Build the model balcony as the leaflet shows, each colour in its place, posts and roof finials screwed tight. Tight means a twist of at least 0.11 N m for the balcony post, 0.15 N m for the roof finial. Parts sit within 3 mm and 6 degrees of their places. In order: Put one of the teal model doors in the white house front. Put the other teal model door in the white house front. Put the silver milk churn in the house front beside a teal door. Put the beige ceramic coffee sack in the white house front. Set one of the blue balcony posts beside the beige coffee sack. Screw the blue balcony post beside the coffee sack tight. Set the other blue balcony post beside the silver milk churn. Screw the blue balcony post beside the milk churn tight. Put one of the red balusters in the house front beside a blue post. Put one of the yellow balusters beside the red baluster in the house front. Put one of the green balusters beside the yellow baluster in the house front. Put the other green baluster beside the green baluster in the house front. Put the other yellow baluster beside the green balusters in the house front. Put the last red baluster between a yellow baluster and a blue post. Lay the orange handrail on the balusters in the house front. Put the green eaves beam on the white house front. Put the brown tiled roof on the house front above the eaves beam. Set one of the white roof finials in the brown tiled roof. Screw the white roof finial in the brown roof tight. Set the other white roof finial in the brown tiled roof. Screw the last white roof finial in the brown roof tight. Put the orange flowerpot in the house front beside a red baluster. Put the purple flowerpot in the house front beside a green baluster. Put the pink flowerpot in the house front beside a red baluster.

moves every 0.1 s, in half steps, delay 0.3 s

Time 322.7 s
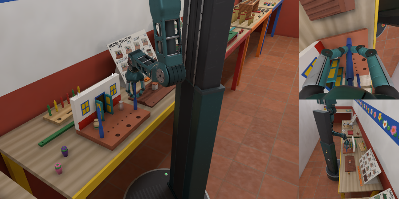C532 R480664525501600499524499403008t500489652i511506652m489506652e518598452

R500498498500570500500
R500500500500572500500
R500498500500570500500
R500498498498570500500
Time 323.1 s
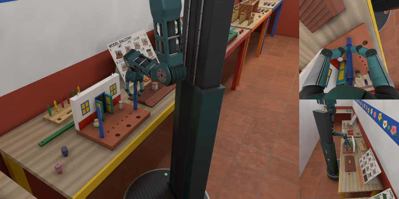C532 R480664525500600499488499401008t500488652i511506652m489506652e518599456

R500498498498570500500
R500498500498570498500
R498500500500570498500
R498498500500568500500
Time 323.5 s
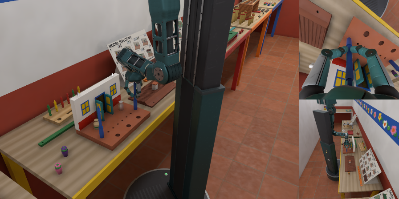C532 R480664525498600499439499421008t500489652i511506652m489506652e514600463

R500498500500560500500
R500498500498546500500
R498498500498524500500
hold
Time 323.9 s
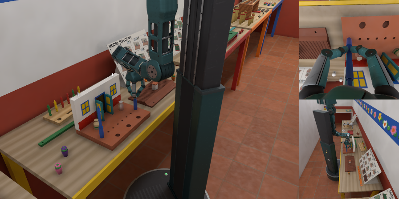C532 R480664525499600500410499457008t500489652i511506652m489506652e509601469

R500498500500500500500
hold
hold
hold
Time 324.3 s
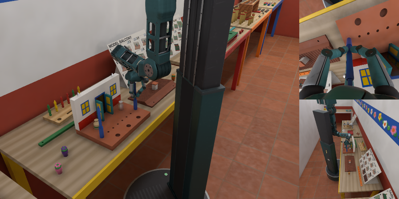C532 R480664525499600500401499483008t500489652i511506652m489506652e506601472

R498498500
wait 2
Rt500504498i495497497m505497497
Rt500499500i499500500m501500500
Ri501500500m499500500
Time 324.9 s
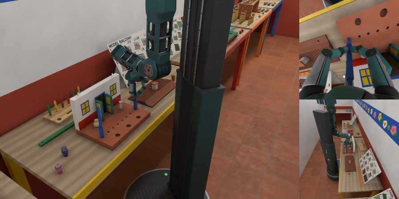C532 R480664525499600500401499483008t500489652i511506652m489506652e506601472

Rt500499500i501501500m499501500
Rt500499500i502501500m498501500
Rt500498500i502501500m497502500
Rt500497500i503502500
Ri502501500
Rt500497500
Ri501501500
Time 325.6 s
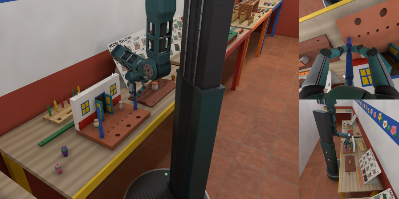C532 R480664525499600500401499483013t500485653i513508652m487508652e506601472

R500500500500490500500m499501500
R500500500500468500500
R500500500500446500500
R500500500500430500500
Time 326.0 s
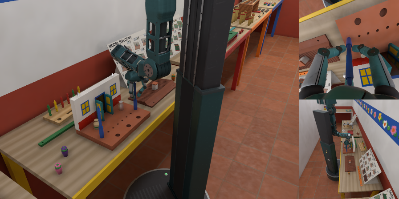C532 R480664525499600500402499482019t500482653i515509652m485509652e506601472

R500500498500420500500
R502500500500416500500
R502500500502416500500
R500500500502416502500
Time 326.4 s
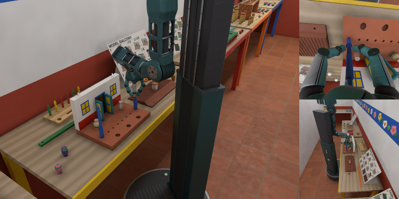C532 R480664525499600499418498442020t500481653i516509652m484509652e510601468

R500500498500416502500
R500500500500416502500
R500500500500424500500
R502498500502438500500
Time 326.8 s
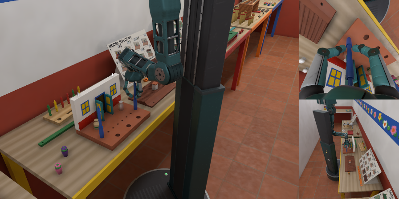C532 R480664525500600498469498405020t500481653i516509652m484509652e516600460

R502500500502458502500
R502500502500482502500
R500500500500496500500
R500500500
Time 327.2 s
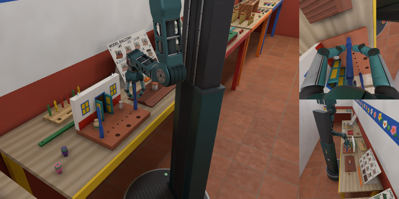C532 R480664525501600499521498402020t500481653i516509652m484509652e518598453

Rt500505500i496498500m504498500
hold
Rt500505500i496498500
Rt500505500i496498500m504498500
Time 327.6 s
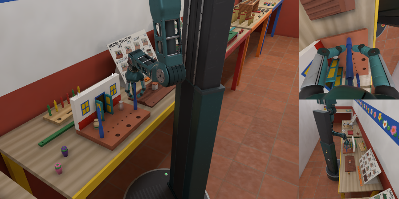C532 R480664525501600499525499403020t500481653i516509652m484509652e518598452

Rt500505500i496498500m504498500
Rt500501500i499500500m501500500
Rt500504497i495497497m504498497
Rt500507495i491495494m508495494
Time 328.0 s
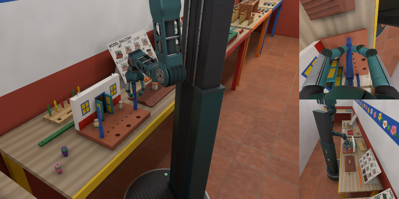C532 R480664525501600499525499403010t500487653i512507653m488507653e518598452

Rt500510494i489494493m511494493
Rt500509495i490494494m510494494
R500498500500510500500t500509496
R500498500500526500500t500508496
R500498498500544500500
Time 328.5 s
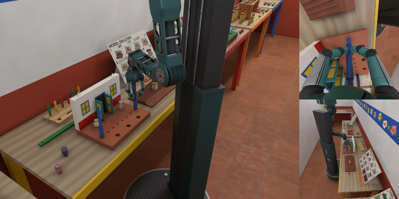C532 R480664525501600499525499403008t500488652i511506652m489507652e518598452

R500498500500560500500
R500498500500568500500
R500498500500570500500
R498498500500570500500
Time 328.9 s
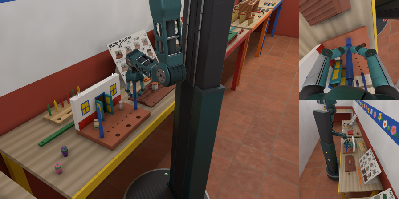C532 R480664525500600499507499400008t500488652i510506652m489506651e518598454

R498498500500572500500
R498498500500572500500
R498498500500570500500
R498498500498570500500
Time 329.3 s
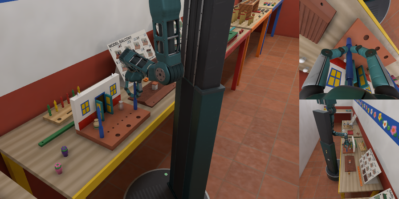C532 R480664525499600499456499410008t500488652i510506652m489506651e516600460

R498498500498570500500
R498498500498564500500
R498498500500552500500
R498498502500536500500t500504498i495497497m505497497
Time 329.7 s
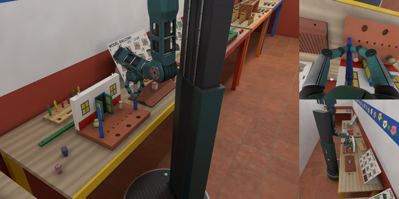C532 R480664525499600500420499440008t500488652i510506652m489506651e511601467

R498498502498516500500t500501500i499500500m500500501
Rt500499500i501500500m499501500
Rt500498500i501501500m498501500
Rt500498499i502501499m498501499
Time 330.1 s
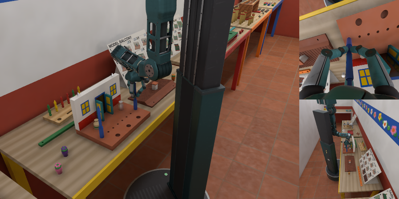C532 R480664525499600500402499482008t500488652i511506652m489506651e506601472

Rt500498500m497502500
Rt500497500i503502500m498501500
Rt500498500i502501500
Rt500498500
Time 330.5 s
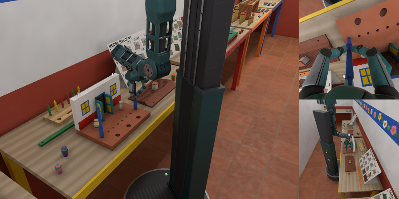C532 R480664525499600500401499484012t500486653i513507652m487507652e506601472

Rt500498500i501501500m499501500
R502500498500488500500m499501501
R500500498500468500500
R500500500500448500500
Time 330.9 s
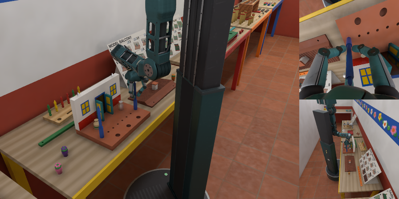C532 R480664525498600500401498483018t500483652i515509652m485509652e506601472

R502500500500430500500
R502500498500420500500
R500500500502416500500
R500500500502416502500
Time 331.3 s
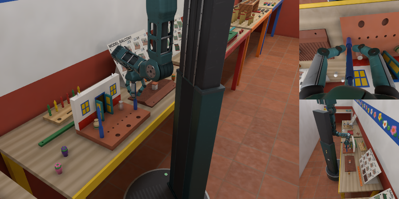C532 R480664525499600499411498455020t500481652i516509652m484509653e508601470

R500500500500416502500
R500500498500416500500
R502500498502418500500
R502500500502424502500
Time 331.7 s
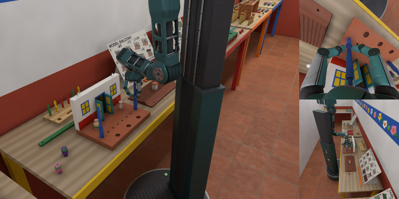C532 R480664525499600498455498411020t500481652i516509652m484509653e515600462

R500500502500436502500
R500500502500458500500
R500498502502482500500
hold
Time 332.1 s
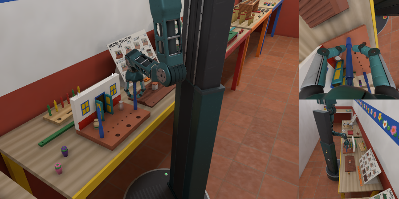C532 R480664525500600498512498401020t500481652i516509652m484509653e518598454

hold
Rt500505500i497498501m505497500
hold
Rt500505500i496498500m505497500
Rt500505500i495497500m505497500
